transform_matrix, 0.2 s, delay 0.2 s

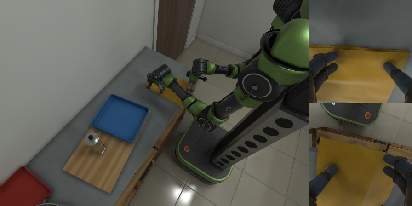R 341 -26 29, -2 26 -97, -34 91 25, 80, tips 0 -49 145, 12 48 147, -12 48 147. L 527 75 21, -8 -19 -98, 100 -7 -6, 80, tips 0 49 145, 12 -47 147, -12 -48 147. Base. Camera 184 694 978, 26 -45 -85, -84 -55 4
right matrix: -0.940 -0.339 -0.025 0.341 -0.334 0.907 0.258 -0.026 -0.065 0.251 -0.966 0.029; gripper: 0.080; thumb: 0.000 -0.049 0.145; index: 0.012 0.048 0.147; middle: -0.012 0.048 0.147
left matrix: 0.056 0.995 -0.077 0.527 0.980 -0.069 -0.186 0.075 -0.191 -0.065 -0.980 0.021; gripper: 0.080; thumb: 0.000 0.049 0.145; index: 0.012 -0.047 0.147; middle: -0.012 -0.048 0.147
base: 0.000 0.000 0.000

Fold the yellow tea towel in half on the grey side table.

right matrix: -0.941 -0.336 -0.030 0.337 -0.331 0.905 0.266 -0.026 -0.062 0.260 -0.964 0.027; gripper: 0.081; thumb: 0.000 -0.049 0.146
left matrix: 0.054 0.995 -0.089 0.521 0.980 -0.069 -0.184 0.077 -0.189 -0.077 -0.979 0.019; gripper: 0.078; thumb: 0.000 0.047 0.146; index: 0.012 -0.048 0.147
